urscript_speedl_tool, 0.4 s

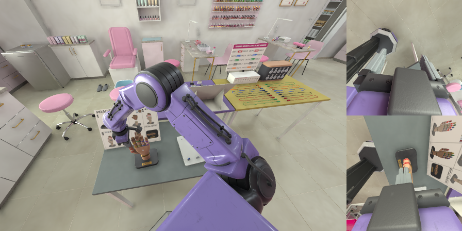R -251 577 347, 1 100 0, -22 0 98, 1. L -493 432 -190, 0 100 0, -75 0 66, 94. Head -42 45. Camera 801, 0 71 71, 100 0 0

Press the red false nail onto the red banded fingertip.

speedl(in_tool([0.001, -0.001, 0.020, 0.00, 0.00, 0.00]), a=5) # right
rq_move(255) # right
speedl(in_tool([0.000, 0.000, 0.000, 0.00, 0.00, 0.00]), a=5) # left
rq_move(0) # left
set_head([0.00, 0.00])
